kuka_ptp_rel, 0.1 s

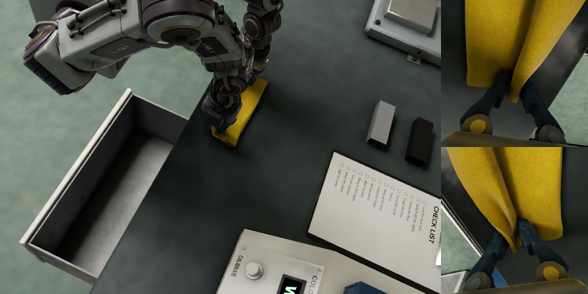R joints 141 -3 38 126 23 -18 -63, 289 -76 531, 1 0 -100, 100 -4 1, 6. L joints 142 -3 35 126 20 -18 -69, 295 86 531, 1 0 -100, -100 4 -1, 7. Torso joints 452. Base. Camera 374 -550 1303, -6 48 -87, 91 39 15

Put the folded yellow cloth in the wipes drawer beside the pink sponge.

R: GRIP(4.1)
L: GRIP(4.6)
